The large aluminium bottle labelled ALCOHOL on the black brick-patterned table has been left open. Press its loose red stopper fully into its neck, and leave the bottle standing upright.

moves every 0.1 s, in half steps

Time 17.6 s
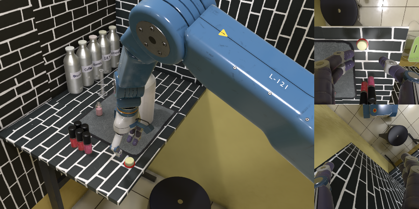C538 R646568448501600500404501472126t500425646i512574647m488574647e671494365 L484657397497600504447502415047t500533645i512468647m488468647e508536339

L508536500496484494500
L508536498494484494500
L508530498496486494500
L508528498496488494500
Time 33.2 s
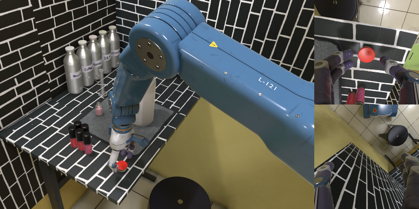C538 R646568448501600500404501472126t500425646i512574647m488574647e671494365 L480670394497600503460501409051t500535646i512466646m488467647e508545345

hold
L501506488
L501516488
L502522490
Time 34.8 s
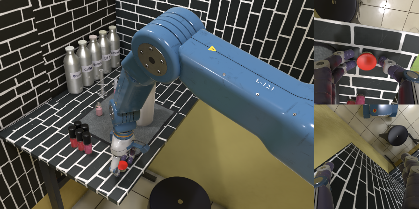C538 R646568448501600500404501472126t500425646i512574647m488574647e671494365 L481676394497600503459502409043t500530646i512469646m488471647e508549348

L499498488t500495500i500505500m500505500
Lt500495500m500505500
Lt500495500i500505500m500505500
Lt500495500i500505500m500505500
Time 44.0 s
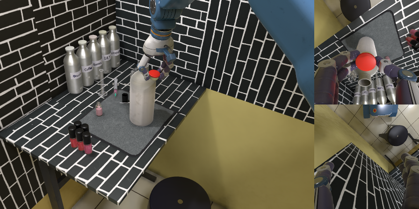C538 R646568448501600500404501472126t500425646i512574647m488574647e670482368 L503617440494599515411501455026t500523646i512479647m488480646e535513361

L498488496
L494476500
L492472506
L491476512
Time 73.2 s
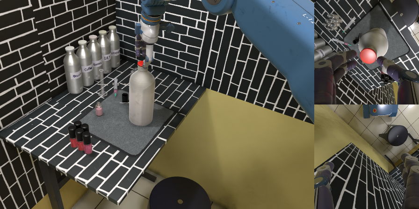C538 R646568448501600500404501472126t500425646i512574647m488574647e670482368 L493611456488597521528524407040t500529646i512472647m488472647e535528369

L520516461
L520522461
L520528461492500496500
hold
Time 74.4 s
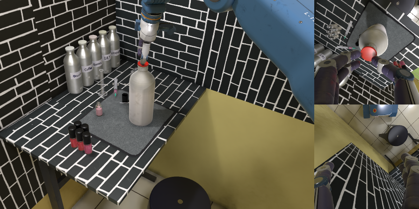C538 R646568448501600500404501472126t500425646i512574647m488574647e670482368 L493610456488597522499522402019t500518646i512481647m488481647e536526368

L516530463488526501500t500494500i500505500m500505500
L516530463490526502500t500494500i500505500m500505500
L516528463490526502500t500494500i500505500m500505500
L516528463488526501500t500494500i500505500m500505500
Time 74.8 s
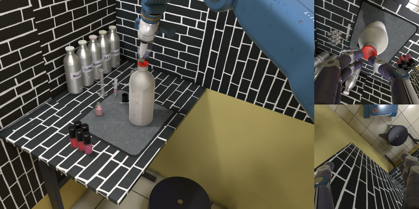C538 R646568448501600500404501472126t500425646i512574647m488574647e670482368 L492610457488597523480520404007t500511646i512487647m488486647e535526368

L516528463488528501500t500494500i500505500m500505500
L518530465488526503500i500505500m500505500
L516530465490526502500i500505500m500505500
L516530463490526502500i500505500m500505500
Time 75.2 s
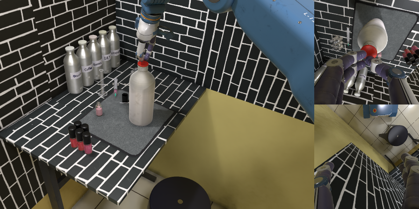C538 R646568448501600500404501472126t500425646i512574647m488574647e670482368 L492610457488597523463517409000t500506646i512492647m488491647e535527368

L516528463490524500500t500497498i500502499m500502499
L516528463490516498500t500488494i500508496m500509496
Lt500479487i500516491m500516491
Lt500477486i500518491m500518491
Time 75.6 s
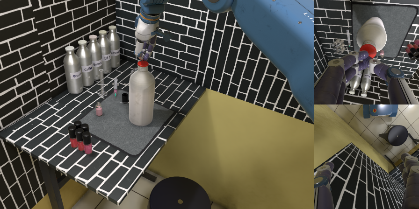C538 R646568448501600500404501472126t500425646i512574647m488574647e670482368 L492610457489596524452516414000t500501643i512496645m488496645e535527368

Lt500485491i500512494m500512494
L518530463t500492496i500506497m500506497
L516532461t500500499i500501500m500501500
L512536459t500503501i500498501m500498501
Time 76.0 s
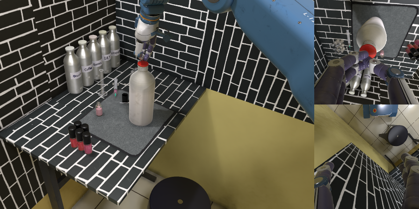C538 R646568448501600500404501472126t500425646i512574647m488574647e670482368 L492610457489596524452516414000t500502644i512495645m488495645e535527368

L510538459
L510540461
L514538463m500499500
L518538463490500496500
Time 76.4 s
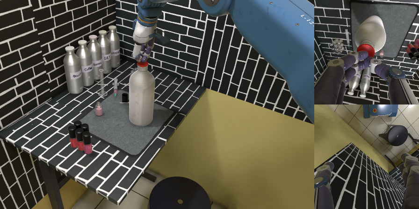C538 R646568448501600500404501472126t500425646i512574647m488574647e670482368 L490612457489596524452516414000t500503644i512495646m488494646e534528368

L520540461
L520542461
L518544461
L518548461
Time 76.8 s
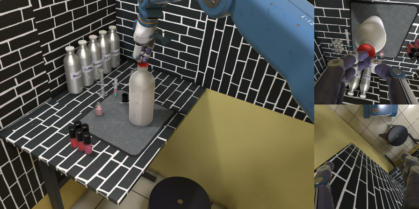C538 R646568448501600500404501472126t500425646i512574647m488574647e670482368 L491612457488596524452516414000t500503644i512495645m488494646e534529369

L520550461
L520554459m500501500
L518558459t500490494i500506498m500508496
L516560459t500480488i500514494m500516492
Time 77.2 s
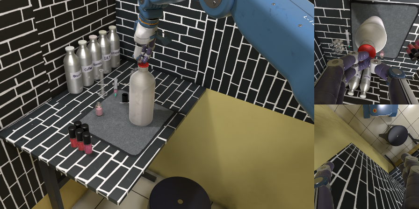C538 R646568447501600500404501472126t500425646i512574647m488574647e670482369 L491613457488596524452516414000t500502643i512496643m488495645e534529369

L516564459t500475483i500519491m500520489
L516564459i500517493
L516566459t500478485
L516568461490500496500t500479486
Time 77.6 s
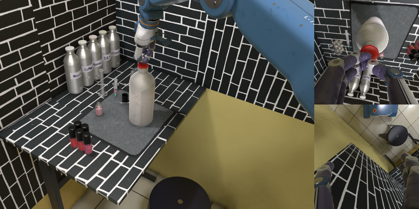C538 R647568447501600500404500472126t500425646i512574647m488574647e670482369 L492613456488596524452516414000t500497641i512500640m488498644e534529369

hold
L512568463
hold
hold
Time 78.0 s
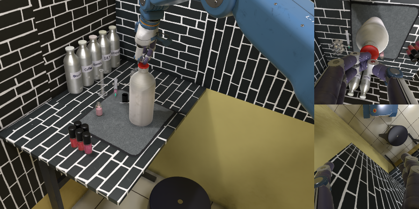C538 R647568447500600500404500472126t500425646i512574647m488574647e670482369 L492613456488596525452516414000t500497641i512500640m488498644e534529369

L510564463
L510558463
L510554465
L509552468
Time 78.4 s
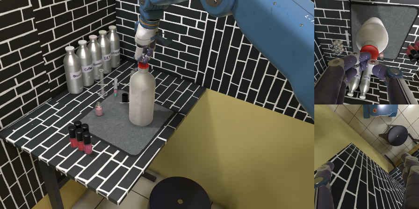C538 R647568447501600500404501472126t500425646i512574647m488574647e670482369 L492613456489596524452516414000t500497641i512500640m488498644e534529368

L511546467490500496500
L510542465
L511538467
L512532465
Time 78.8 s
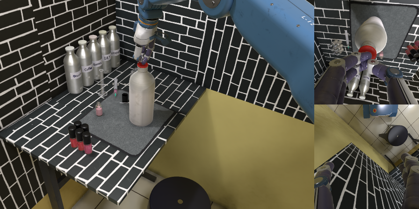C538 R646568448501600500404501472126t500425646i512574647m488574647e670482368 L491613456489597523452515413000t500497641i512501641m488498644e534529369

L514530465
L514528465t500481487
L514526465
L516522465
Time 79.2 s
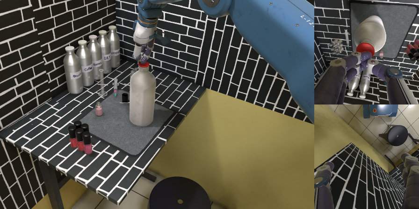C538 R646568448501600500404501472126t500425646i512574647m488574647e670482368 L491613457489597523452515413000t500497641i512501642m488498644e534529368

L518518465
L520516463492498496500t500483488i500512494m500515492
L522522461492488492500t500489492i500507497m500510495
L522528461492476490500t500495496i500502500m500505498
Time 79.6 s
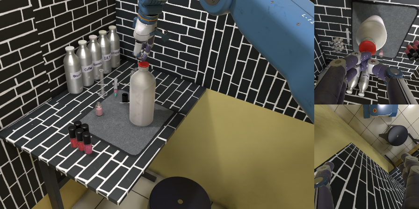C538 R646568448501600500404501472126t500425646i512574647m488574647e670482368 L491610457488596524457517411000t500498642i512501643m488498644e534528368

L522532461493468488500t500500499i500497502m500501500
L522532459493466488500t500505502i500493504m500496502
L522532459493466488500t500505501i500493503m500496501
L524530459494468490500i500493503m500496501
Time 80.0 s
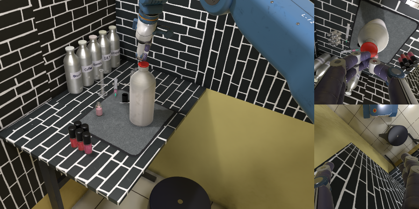C538 R646568448501600500404501472126t500425646i512574647m488574647e670482368 L491611457488597523480520404000t500501642i512500643m488496645e535528368

L524530459494468490500t500505501i500493503
L522530461493468488500i500492503
L522530463493468488500
L522532461493468488500t500505501i500491503
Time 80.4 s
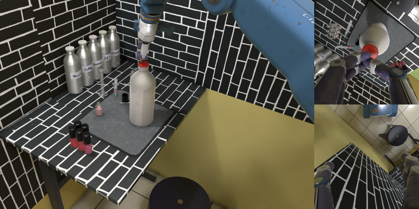C538 R646568448501600500404501472126t500425646i512574647m488574647e670482368 L492610456488597522504523403000t500501642i512500643m488495645e535528369

L522532459494468490500i500491504m500497501
L522532459496466490500t500505501m500497501
L522530461496468490500t500505501i500490504
L520528461493468488500t500505501
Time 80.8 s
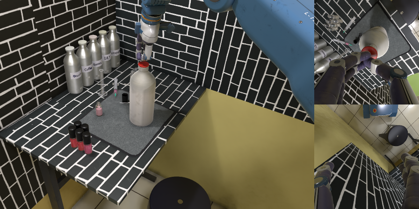C538 R646568448501600500404501472126t500425646i512574647m488574647e670482368 L493611456488597522525525406000t500503641i512500643m488493646e535526368

L520528461493468488500t500505501i500489504
L520530461493470488500m500501500
L518530463494480492500t500510503i500490505m500502501
Li500498502
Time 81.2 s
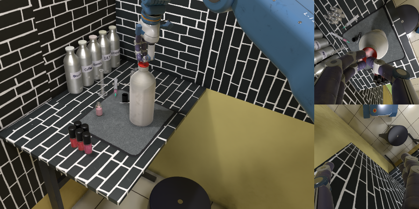C538 R646568448501600500404501472126t500425646i512574647m488574647e670482368 L493611455488597521544524414001t500510643i512490647m488493647e535527368

Li500501501m500502500
Li500503500
Lt500502501i500499499m500497499
Li500499499m500497500
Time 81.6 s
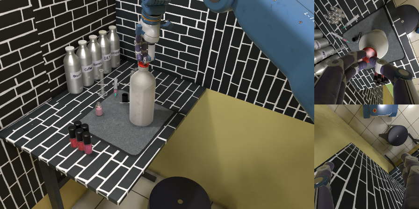C538 R646568448501600500404501472126t500425646i512574647m488574647e670482368 L493611455488597521544524414004t500514644i512491647m488493646e535527368

Lt500501501
Lt500500501i500500501
Li500501500
Lt500499500
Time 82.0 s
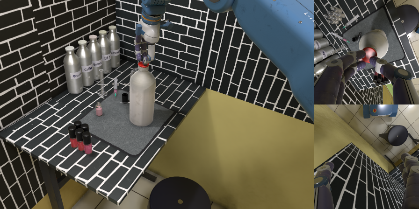C538 R646568448501600500404501472126t500425646i512574647m488574647e670482368 L493611455488597521544524414006t500514645i512490647m488492647e535527368

Lt500499500
hold
Lt500499500i500501500
hold
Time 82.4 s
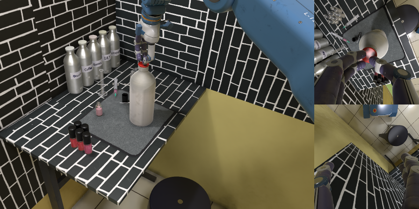C538 R646568448501600500404501472126t500425646i512574647m488574647e670482368 L493611455488597521544524414005t500513645i512491647m488492647e535527368

hold
Lt500491498
hold
hold
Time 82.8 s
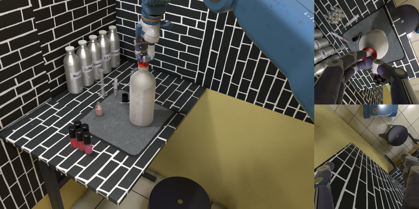C538 R646568448501600500404501472126t500425646i512574647m488574647e670482368 L493611455488597521544524414000t500506644i512492647m488492647e535527368

hold
hold
hold
hold
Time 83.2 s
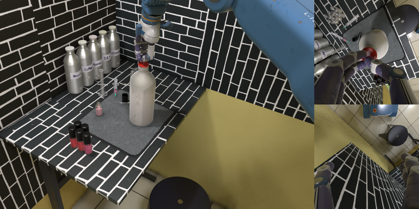C538 R646568448501600500404501472126t500425646i512574647m488574647e670482368 L493611455488597521544524414000t500504643i512492647m488492647e535527368

hold
hold
L520530461
L522532461
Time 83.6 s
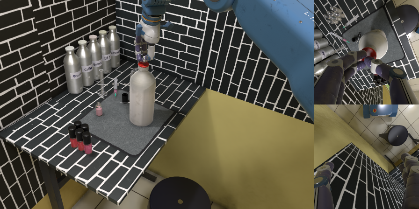C538 R646568448501600500404501472126t500425646i512574647m488574647e670482368 L494612455488597521544524414000t500504643i512492647m488492647e536526368

L520534463
L518536465
L516536463
L514536463
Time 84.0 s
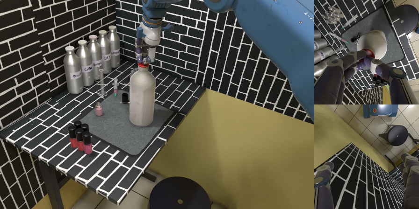C538 R646568448501600500404501472126t500425646i512574647m488574647e670482368 L494613455488597521544524414000t500504643i512492647m488492647e536527368

L514536463
L516540463
L516544463t500501500i500501499
L516546463
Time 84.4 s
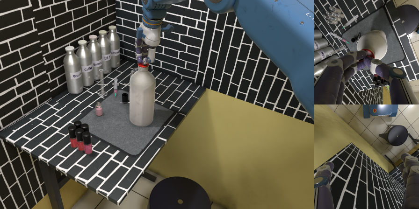C538 R646568447501600500404501472126t500425646i512574647m488574647e670482368 L494613455488597522544525414000t500503642i512491647m488491647e535527369

L516550463t500502501i500502499m500501500
L516554461t500503501
L516556461t500503502i500503500
L516560461
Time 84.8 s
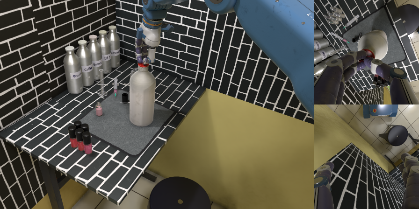C538 R646568447501600500404501472126t500425646i512574647m488574647e670482369 L494613455487596523544527414000t500503642i512492646m488492646e535527369

L516566461
L516568459t500500501i500500501
L518568457t500501502
Lt500502503i500501501
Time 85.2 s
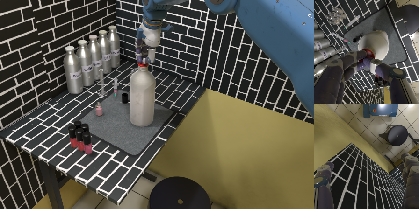C538 R647568447501600500404501472126t500425646i512574647m488574647e670482369 L494614455487596524544528414000t500502642i512492647m488492647e535528369

Lt500503503
Lt500505503
Lt500508504i500503500m500502500
L518568453
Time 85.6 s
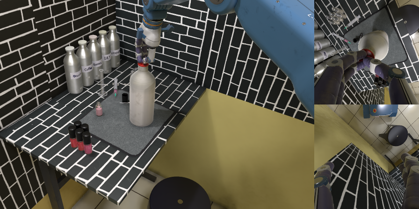C538 R647568447501600500404501472126t500425646i512574647m488574647e670482369 L494613456487596524544528414000t500502643i512492647m488492647e535528369

L518568453486500495500
L518570453
L518572455
L516574457
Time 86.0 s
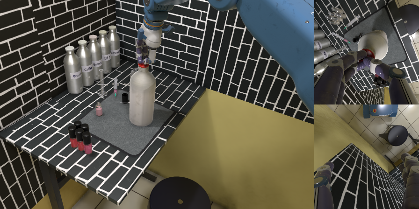C538 R647568447500600500404500472126t500425646i512574647m488574647e670482369 L494613454486596525544529415000t500503643i512492647m488492647e535526368

L516578457
L516582457
L516586457t500502501i500500499m500500499
L516590457484500493500t500503500
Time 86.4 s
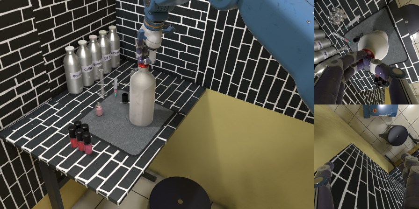C538 R647568446500600500404500472126t500425646i512574647m488574647e670482369 L494614455486595526543530415000t500502642i512491646m488491646e535526368

L516592455t500505501
Lt500507502i500503500m500503500
Lt500509505i500505502m500505502
Lt500511507i500508501m500508501
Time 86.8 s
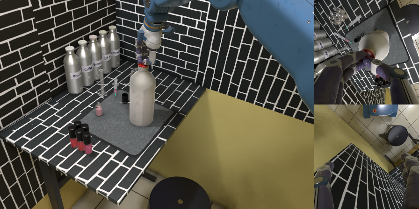C538 R647568446500600500404500472126t500425646i512574647m488574647e670482369 L494614455485595527543531415000t500503641i512492646m488492646e535526368

hold
L518592453
L518596453t500500501i500498500m500498500
L518600453i500496499m500496499
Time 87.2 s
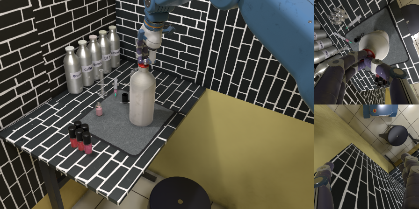C538 R647568446500600500404500472126t500425646i512574647m488574647e670482369 L494614455485595527543531415000t500503642i512492647m488492647e535525368

L518602451i500496499m500495499
L520604451t500503503m500498499
L520604449480500491500t500508505i500503501m500502500
L522606447t500514507i500509501m500508501
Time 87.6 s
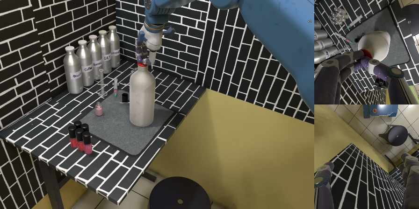C538 R647568446500600500404500472126t500425646i512574647m488574647e670482369 L494614455484594529543533416000t500498640i512486645m488487645e535525368

L521608445
L521612445
L519614445
L520616447475500489500t500505503i500504501m500504501
